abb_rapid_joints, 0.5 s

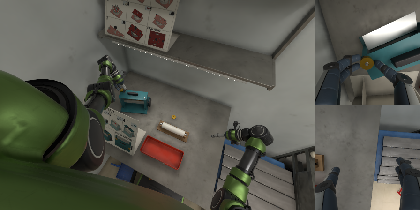R joints 12 6 97 41 -106 75, 518 -239 1003, 17 0 -98, 17 -98 3, 126, tips 0 -75 146, 12 74 147, -12 74 147. L joints 40 48 33 26 -112 43, 556 563 1022, 0 0 -100, -18 -98 0, 32, tips 0 25 145, 12 -24 147, -12 -24 146. Torso joints 816. Base. Head 26 57. Camera 98 32 1808, 48 23 -84, 44 -90 0
T_ROB_R: MoveAbsJ [12.3,5.7,96.9,40.5,-106.0,74.5], vmax, fine, tool0;
T_ROB_R: g_MoveTo 126.1;
T_ROB_R: Set_thumb [0.0,-74.9,145.6];
T_ROB_R: Set_index [11.5,73.6,146.7];
T_ROB_R: Set_middle [-11.5,73.6,146.7];
T_ROB_L: MoveAbsJ [40.2,48.0,33.5,26.4,-112.1,42.9], vmax, fine, tool0;
T_ROB_L: g_MoveTo 32.0;
T_ROB_L: Set_thumb [0.0,24.9,145.5];
T_ROB_L: Set_index [11.5,-24.1,146.6];
T_ROB_L: Set_middle [-11.5,-24.5,146.4];
Set_torso [815.8];
Set_base [0.0,0.0,0.0];
Set_head [25.8,57.2];

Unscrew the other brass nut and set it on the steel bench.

T_ROB_L: MoveAbsJ [40.2,47.9,33.5,26.4,-112.2,43.0], vmax, fine, tool0;
T_ROB_L: g_MoveTo 7.7;
T_ROB_L: Set_thumb [0.0,1.1,136.4];
T_ROB_L: Set_index [11.5,-5.3,141.0];
T_ROB_L: Set_middle [-11.5,-5.5,140.8];
Set_base [0.1,0.0,0.0];
Set_head [25.6,57.2];
